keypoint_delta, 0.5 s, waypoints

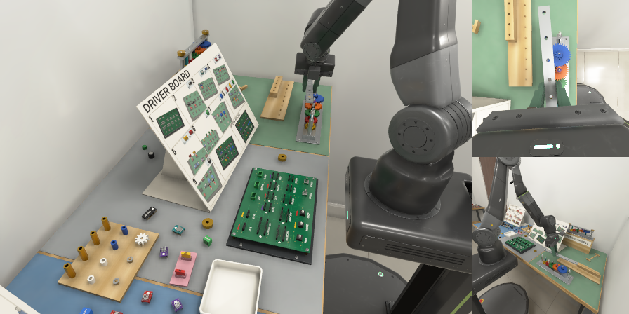R 241 441 924, 6 94 34, 98 0 -18, 21. Camera 1372, 0 62 79, 100 -1 0

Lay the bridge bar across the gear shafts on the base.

R515521480526500496484499500
